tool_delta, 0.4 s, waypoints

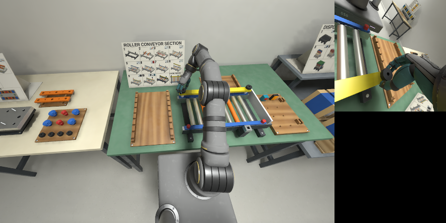R 95 526 520, 0 100 0, -74 0 -67, 36, tips 13 15 104, 20 63 105, 5 64 106. Base. Camera 1466, 0 82 57, 100 0 0

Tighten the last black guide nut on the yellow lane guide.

R500500500500500498491t500505500i500495500m500494500 B500500500
